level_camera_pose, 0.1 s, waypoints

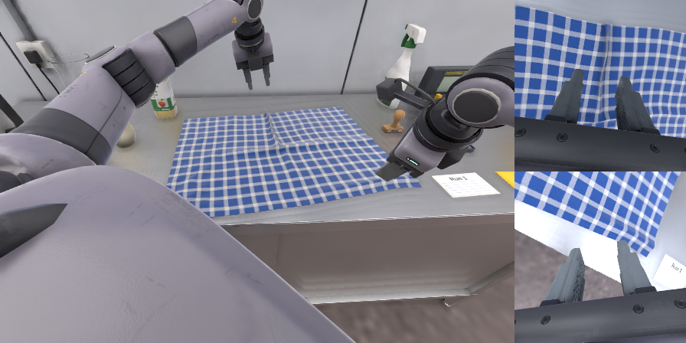R 255 273 314, 8 88 47, 65 -40 65, 40. L 3 243 644, 15 91 39, 98 -19 7, 40. Head 42 43. Camera 413, 0 68 73, 100 0 0
R564568329508588547565460565040 L501561411515591539598481507040 E500500

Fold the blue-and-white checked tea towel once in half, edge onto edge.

R556567326504589545581470551040 L501561411514591539598482507040 E500499
